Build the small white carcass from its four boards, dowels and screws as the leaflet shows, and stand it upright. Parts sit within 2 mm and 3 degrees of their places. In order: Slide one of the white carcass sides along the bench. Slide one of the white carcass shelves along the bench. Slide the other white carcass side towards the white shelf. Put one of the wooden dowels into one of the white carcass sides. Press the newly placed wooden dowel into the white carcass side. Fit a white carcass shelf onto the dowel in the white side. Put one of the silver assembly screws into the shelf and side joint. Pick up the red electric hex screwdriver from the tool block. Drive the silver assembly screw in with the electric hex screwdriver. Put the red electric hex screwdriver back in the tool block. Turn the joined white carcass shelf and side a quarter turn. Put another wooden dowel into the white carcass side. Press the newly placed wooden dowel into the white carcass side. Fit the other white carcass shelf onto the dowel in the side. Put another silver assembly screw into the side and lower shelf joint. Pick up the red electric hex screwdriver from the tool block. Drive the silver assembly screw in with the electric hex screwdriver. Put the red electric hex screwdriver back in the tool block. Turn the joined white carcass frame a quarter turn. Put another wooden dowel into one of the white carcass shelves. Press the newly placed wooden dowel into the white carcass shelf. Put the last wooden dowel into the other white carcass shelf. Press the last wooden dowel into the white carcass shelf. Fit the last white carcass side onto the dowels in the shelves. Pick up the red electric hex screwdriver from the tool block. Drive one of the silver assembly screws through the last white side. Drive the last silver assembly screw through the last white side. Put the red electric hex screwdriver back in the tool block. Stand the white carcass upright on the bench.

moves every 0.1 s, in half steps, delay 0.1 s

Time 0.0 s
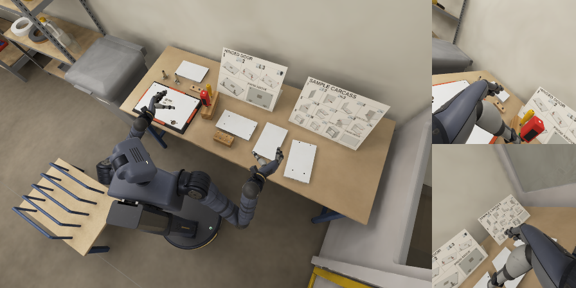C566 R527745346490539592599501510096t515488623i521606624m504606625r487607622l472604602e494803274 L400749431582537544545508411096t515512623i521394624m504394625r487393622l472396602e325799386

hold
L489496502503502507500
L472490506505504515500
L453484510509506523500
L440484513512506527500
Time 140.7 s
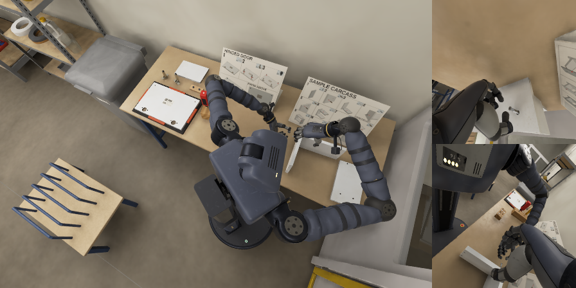C566 R573743354499600500408499539068t515506625i521588625m504588625r487589622l472591609e618719276 L569795388586504449523408532013t517473606i517433608m506456574r490460566l479461560e466730437

Lt500531515i502469513m498462546r497473550l499491537
Lt498530507i504476505m498441536r498440548l494458546
Lm500456518r499440527l492438528
Lt498509499i502494499m500476502r500466505l495450505
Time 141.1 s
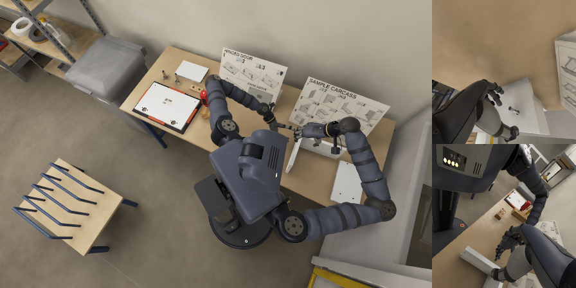C566 R573743354499600500408499539068t515506625i521588625m504588625r487589622l472591609e618719276 L569795388586504449523408532077t517503624i519401625m504421623r488434618l478450600e466730437

Li501496499m500489499r500484498l499474493
Lm500493499l500490495
hold
L488492508500502502500t500492501i500512501m500511500r500509499l500509504
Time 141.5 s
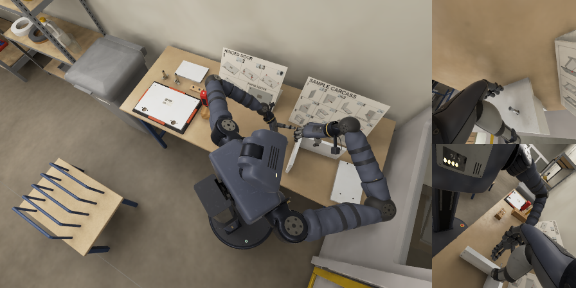C566 R573743354499600500408499539068t515506625i521588625m504588625r487589622l472591609e618719276 L569795388586504449523408532096t515512623i521394624m504395625r488394622l472398604e466730437

L465480519502506502500t500489501i500515501m500512500r500512500
L444468533505508503500t500486501i500513500m500512500r500511500l500510504
L430460540507508504500t500493500i500499500m500501500r500507500l500501500
L423458544507508506500t500486501i500507501m500505500r500508500l499500500
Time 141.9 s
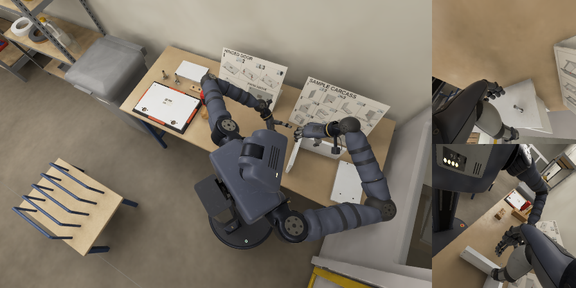C566 R573743355499600500408499539068t515506625i521588625m504588625r487589622l472591609e618719276 L562791392584506447526408529078t515501624i521409625m504406625r488405622l473410609e459726436

L420458546509508506500t500497500i500505500r500502500
L420458546510508508500t500498500i500503500m500505500r500503500
L419458544512506511500t500493499i500502500
L419458544514504511500t501474497i500511500m500507500e426468455
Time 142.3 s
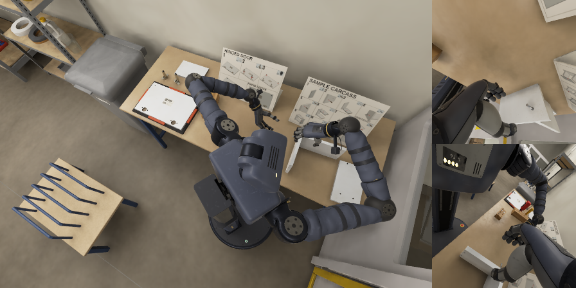C566 R573743355499600500408499539068t515506625i521588625m504588625r487589622l472591609e618719276 L544783402581515443532408521066t515493625i521413626m504411625r488411622l473413610e441716430

L419456542515502514500t500495500i500503500m500503500e433476452
L419456542517500516500t499510500i500497499m500501500
L417458541517500518500m500498500
L416458539518500522500t500509500
